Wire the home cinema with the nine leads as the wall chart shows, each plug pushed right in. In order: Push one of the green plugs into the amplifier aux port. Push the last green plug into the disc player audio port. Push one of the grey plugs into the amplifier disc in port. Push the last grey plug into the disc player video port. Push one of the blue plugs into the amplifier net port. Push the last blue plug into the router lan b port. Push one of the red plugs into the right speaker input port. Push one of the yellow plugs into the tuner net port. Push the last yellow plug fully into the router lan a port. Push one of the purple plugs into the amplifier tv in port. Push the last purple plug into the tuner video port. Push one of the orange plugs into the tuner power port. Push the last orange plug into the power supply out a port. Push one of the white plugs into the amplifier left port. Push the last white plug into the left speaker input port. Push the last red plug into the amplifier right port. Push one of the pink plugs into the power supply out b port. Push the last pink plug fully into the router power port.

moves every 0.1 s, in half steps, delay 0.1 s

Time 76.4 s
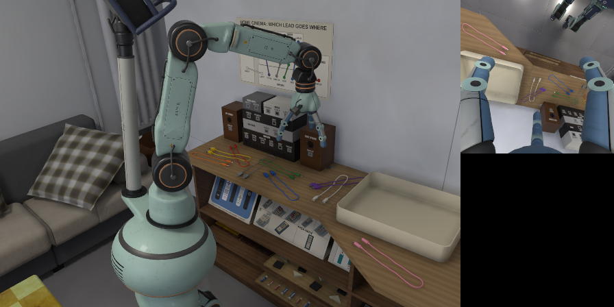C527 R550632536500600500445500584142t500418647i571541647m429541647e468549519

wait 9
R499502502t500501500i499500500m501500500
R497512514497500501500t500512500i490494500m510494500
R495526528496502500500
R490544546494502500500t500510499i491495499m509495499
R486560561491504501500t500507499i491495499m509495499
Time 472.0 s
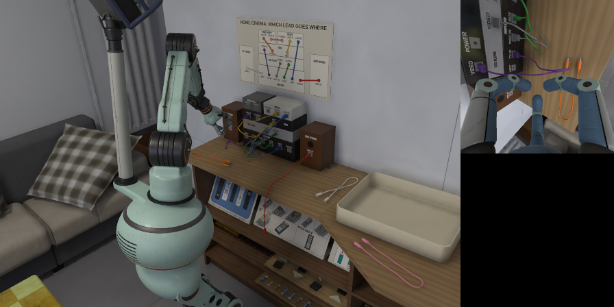C527 R478688681546584529418553477022t500481632i517510632m483510633e451570604

R462548456488550514500
R466548460488550514500
R473546465488550513500
R479542472488550513500
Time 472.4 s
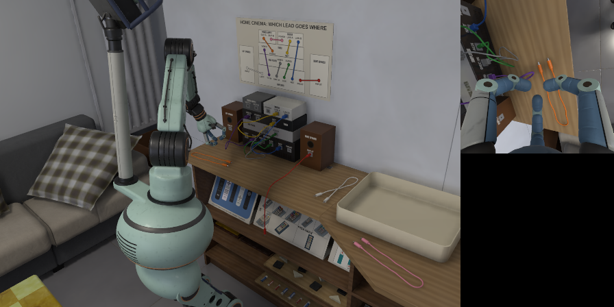C527 R470698671543590505410543505022t500481632i517510632m483510633e448575610

R488540482489550511500
R500536496494546510500
R518536514499542508500
R532536528501536507500
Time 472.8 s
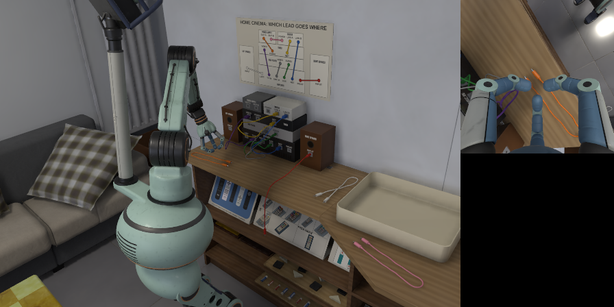C527 R469707669533593485415537538022t500481632i517510632m483510633e450586618

R529544525502526505500
R516550515504514502500
R506546507
R501532503
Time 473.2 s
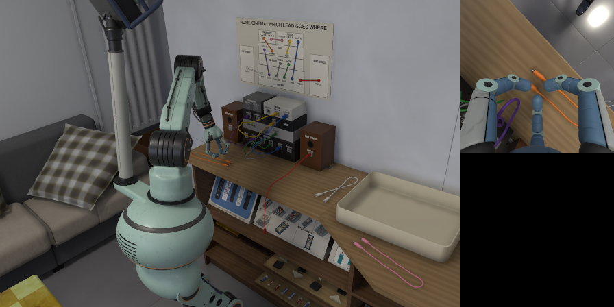C527 R473716672529594482420534550022t500481632i517510632m483510633e453594623

R500518500
hold
R501500498
hold
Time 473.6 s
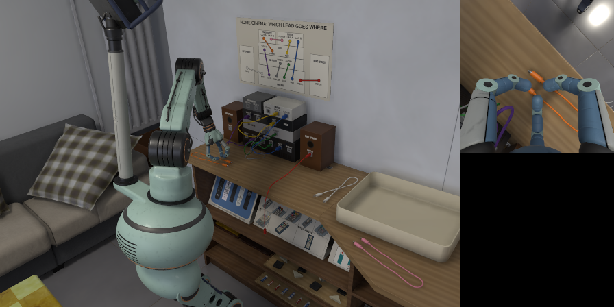C527 R473720672529594482420534550022t500481632i517510632m483510633e453597624

hold
hold
Rt500479508
Rt500476509
Rt500477507
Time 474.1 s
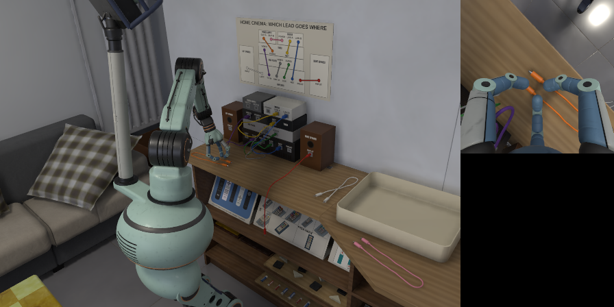C527 R473720672529594482420534550029t500470638i517510632m483510633e453597624

Rt500486503
hold
hold
hold
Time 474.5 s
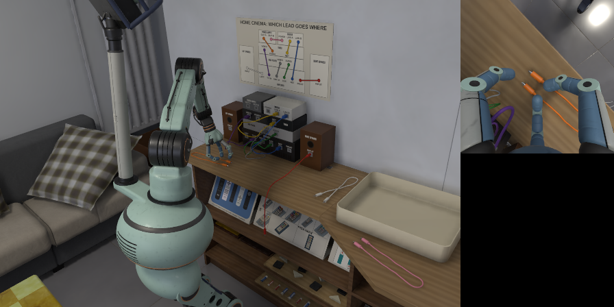C527 R473719672529594482420534550042t500451642i517510632m483510633e453597624

Rt500501499
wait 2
R500514500499504502500t500501499
R500530500499506502500
R500538500500506500500
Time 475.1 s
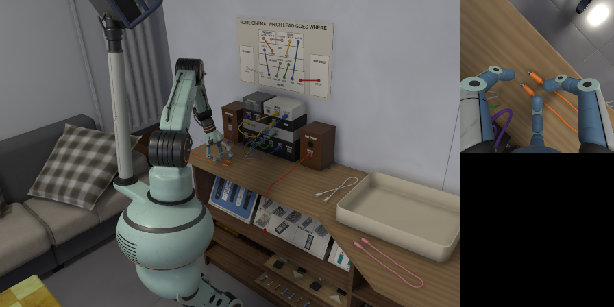C527 R473722672528594481421534551041t500453641i517510632m483510633e453598625

R500536500
R501528498500502500500
R501518498
R500510500
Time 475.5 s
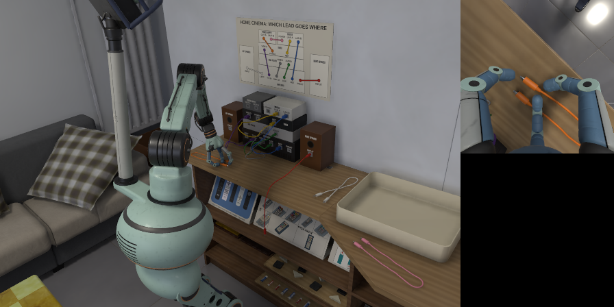C527 R473729672528594481422534553041t500453641i517510632m483510633e454604627

hold
R500500500
hold
Ri493496502m507496502
hold
Ri493496502m507496502
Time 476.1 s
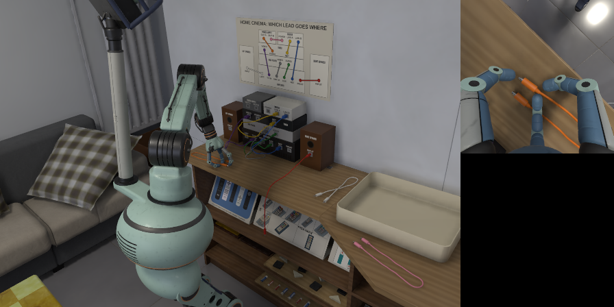C527 R473729672528594481422534553036t500453641i514508634m486508634e454604628

Ri493496501m507496501
Ri493496501m507496501
Ri492496500m508496500
Ri491497498m509497497
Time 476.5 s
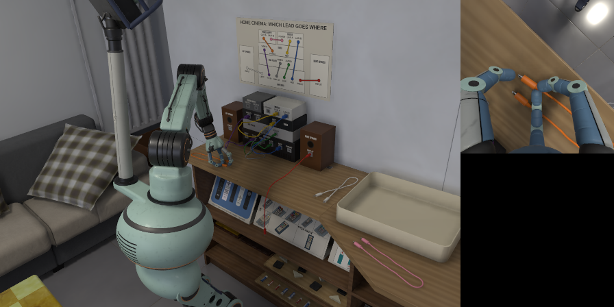C527 R473729672528594481422534553027t500453641i509503636m492503636e454604627

Rm509498496
Rt500499501i491500496m509499496
hold
hold
R503490499
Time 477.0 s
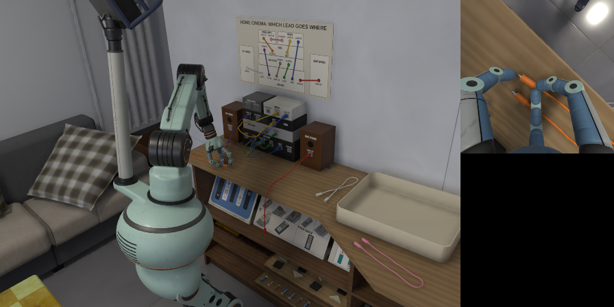C527 R473729672528594481422534553026t500452642i508502637m492502637e454604627

R503476499
R500462500t500496502
R500454500
R500458500t500495502
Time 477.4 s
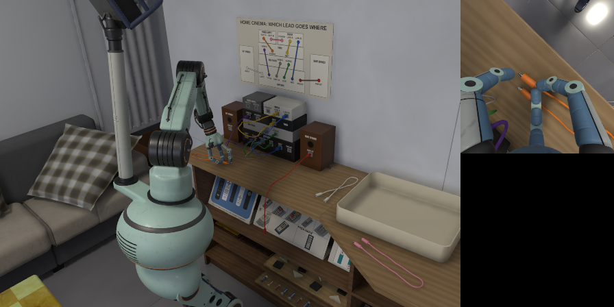C527 R473723672528594481422534553028t500450643i508502638m492502638e454600626

R500468500t500495502
R500484500t500495502
Rt500494502
hold
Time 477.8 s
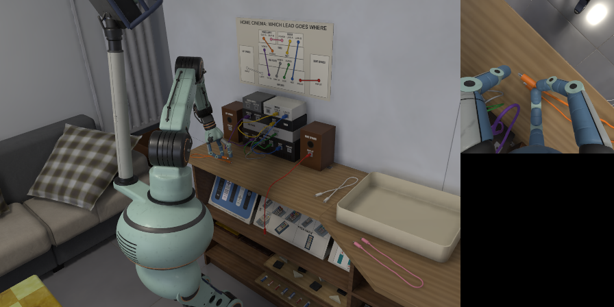C527 R474717672528594481422534553032t500443646i508502638m492502638e453596624

hold
Rt500512500
Rt500522501
Rt500515503
Rt500513503
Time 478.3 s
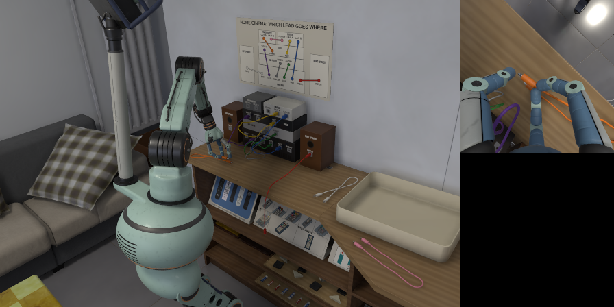C527 R474717672528594481422534553024t500456647i508502638m492502638e453596624

Rt500514501
Rt500517499
Rt500519498
Rt500518497
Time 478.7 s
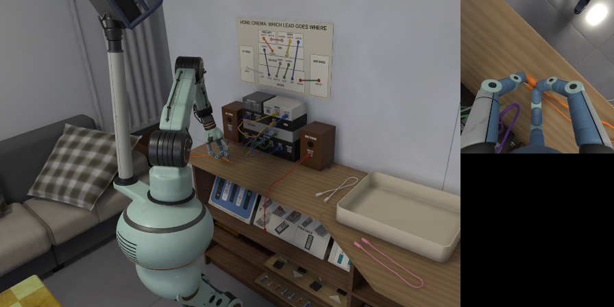C527 R474717672528594481422534553012t500473649i508503638m493502638e454596624

hold
hold
Rt500502499
Rt500503499
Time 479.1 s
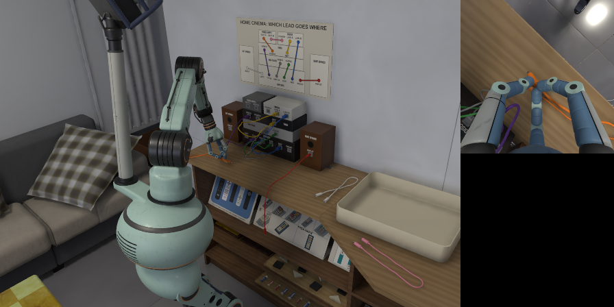C527 R474717672528594481422534553004t500485647i507503638m493503638e453596624

Rt500500498
hold
Rt500499498
hold
Rt500500501
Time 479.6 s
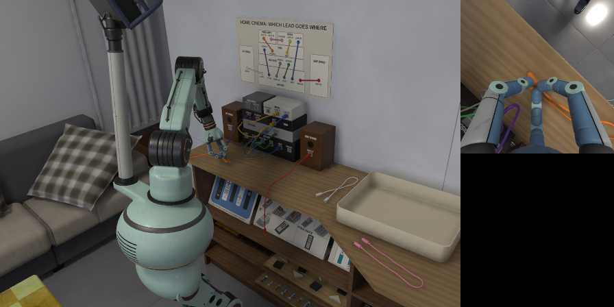C527 R474717672528594481422534553005t500484645i507503638m493503638e454596624

hold
hold
hold
hold
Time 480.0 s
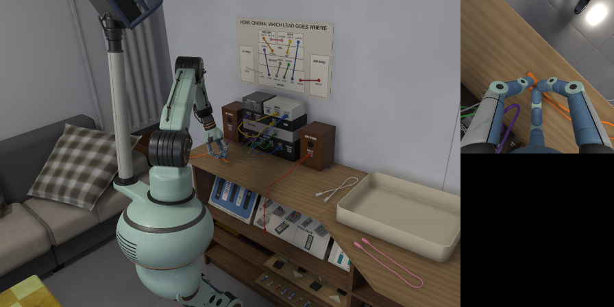C527 R474717672528594481422534553005t500484646i507503638m493503638e454596624

hold
Rt500504500
Rt500506500
Rt500508499
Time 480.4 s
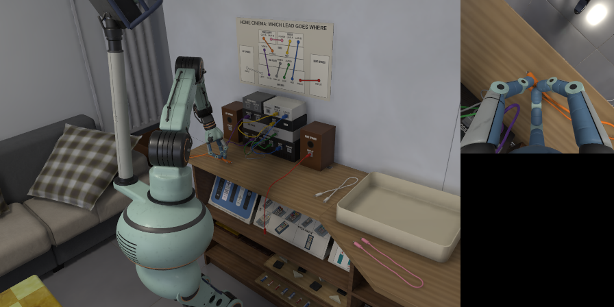C527 R474717672528594481422534553004t500485647i507503638m493503638e454596624

Rt500508499
Rt500507497
Rt500505497
hold
